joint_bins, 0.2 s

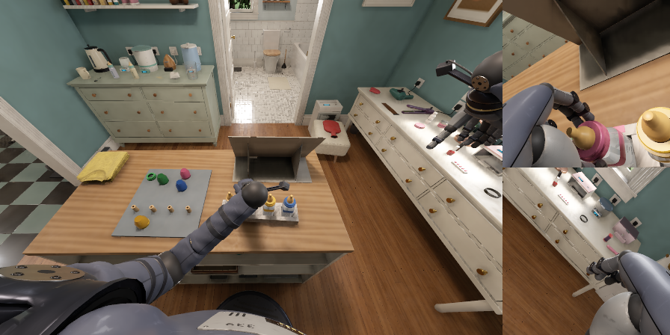R joints 103 56 -92 83 59 -100 85, 604 -453 405, 0 0 -100, 43 -90 0, 96, tips 15 -12 123, 21 106 124, 4 106 125, -13 107 122, -28 104 102. L joints 17 8 -39 112 -19 -103 60, 480 96 124, 1 1 -100, -88 -47 -2, 45, tips 15 -16 124, 24 -77 126, 6 -76 126, -10 -40 66, -22 -40 59. Torso joints 846. Base. Camera 128 16 706, 66 14 -74, 20 -98 0

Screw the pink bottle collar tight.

128 128 128 128 128 128 128 255 128 128 128 128 128 128 128 128 128 128 128 128 128 128 128 128 128 128 128 128 128 128 74 128 128 128 128 132 128 128 131 128 128 128 128 128 128 128 128 128 128 128
